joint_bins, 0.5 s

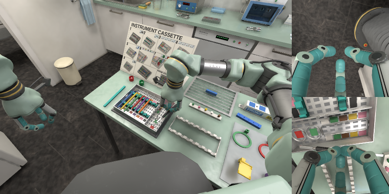R joints 78 44 -83 116 -136 113 -61, 441 -193 66, 0 0 -100, 10 -100 0, 2, tips 0 -7 147, 6 4 147, -11 7 146. L joints 101 60 -99 120 -118 106 -66, 419 291 144, 0 -1 -100, -4 -100 1, 20, tips 0 18 146, 16 -9 147, -15 -9 147. Torso joints 413. Base. Head -11 49. Camera 103 -15 561, 64 -13 -75, -20 -98 0

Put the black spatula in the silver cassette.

131 122 125 123 130 126 124 0 128 128 128 128 128 128 128 128 128 128 128 128 129 128 128 129 37 128 128 128 128 128 128 128 128 128 128 128 128 128 128 128
